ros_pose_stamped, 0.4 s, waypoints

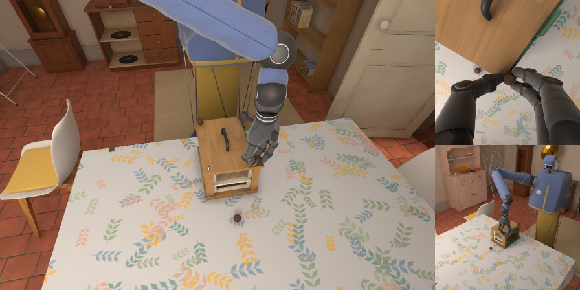R 828 -13 197, -1 0 -100, -52 85 0, 13, tips 0 -19 175, 15 18 177, -15 17 176. Base. Camera 1288 -224 785, -67 11 -73, 16 99 0
pose: {position: {x: 0.8279, y: -0.0129, z: 0.1967}, orientation: {x: 0.270, y: -0.963, z: -0.001, w: 0.003}}
gripper: {position: 0.0134}
thumb: {thumb_x: 0.0000, thumb_y: -0.0186, thumb_z: 0.1749}
index: {index_x: 0.0152, index_y: 0.0180, index_z: 0.1767}
middle: {middle_x: -0.0152, middle_y: 0.0166, middle_z: 0.1759}
base: {forward: 0.0000, left: 0.0000, turn_left: 0.000}

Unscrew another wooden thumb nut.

pose: {position: {x: 0.8286, y: -0.0113, z: 0.1991}, orientation: {x: 0.639, y: -0.769, z: 0.001, w: 0.002}}
gripper: {position: 0.0000}
thumb: {thumb_x: 0.0000, thumb_y: 0.0050, thumb_z: 0.1636}
index: {index_x: 0.0152, index_y: -0.0007, index_z: 0.1691}
middle: {middle_x: -0.0152, middle_y: 0.0015, middle_z: 0.1698}
base: {forward: 0.0000, left: 0.0001, turn_left: 0.000}
